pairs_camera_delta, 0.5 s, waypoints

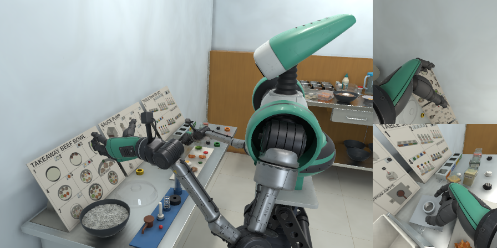R -49 119 1787, -72 62 30, 10 -35 93, 41, tips 15 8 124, 15 85 126, 6 44 74, -10 40 66, -21 39 60. L -207 15 875, -34 -42 84, 91 -36 19, 96, tips 15 12 123, 21 -106 124, 4 -106 125, -13 -107 122, -28 -104 102. Base. Camera 797, 1 -94 -35

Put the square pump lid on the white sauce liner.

R: position x=-21 y=+23 z=+14 rotation rx=+0.0 ry=+0.0 rz=-0.1 grip=-10 thumb thumb_x=+0 thumb_y=+5 thumb_z=+0 index index_x=+0 index_y=-5 index_z=+0 middle middle_x=-1 middle_y=-1 middle_z=+0 ring ring_x=+0 ring_y=+0 ring_z=+0 little little_x=+0 little_y=+0 little_z=+0 | L: position x=+0 y=+0 z=+0 | base forward=+0 left=+0 turn_left=+0.0
